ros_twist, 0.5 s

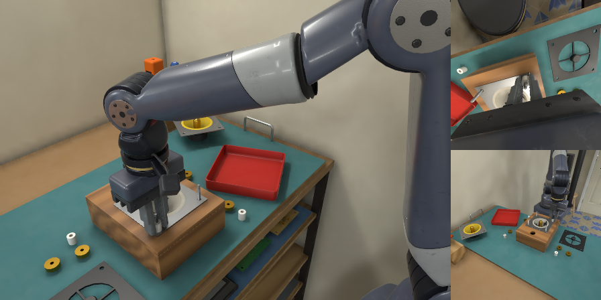R 453 224 102, 0 0 -100, -13 99 0, 16. Camera 67 421 511, 62 -58 -53, -68 -73 0

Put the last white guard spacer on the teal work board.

twist: {linear: {x: 0.000, y: 0.000, z: 0.047}, angular: {x: -0.01, y: 0.00, z: -0.27}}
gripper: {position: 0.000}
